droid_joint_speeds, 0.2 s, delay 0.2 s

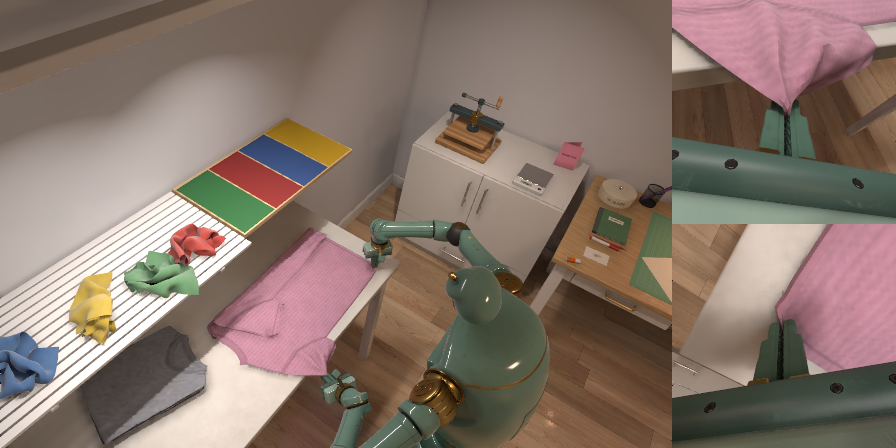R joints 93 41 -87 77 114 -101 -76, 605 -283 802, 0 0 -100, 61 80 0, 2. L joints 54 71 -89 133 -4 -55 98, 465 225 766, 80 -28 -53, -37 -93 -7, 3. Torso joints 215. Base. Camera 46 906 2302, 39 -60 -70, -79 -61 8

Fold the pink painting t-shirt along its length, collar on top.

[0.01, 0.00, 0.02, 0.03, 0.02, -0.04, -0.10, 1.00, 0.36, -0.13, 0.24, 0.18, 1.45, -0.80, 0.08, 0.98, 0.000, 0.000, 0.000, 0.00]
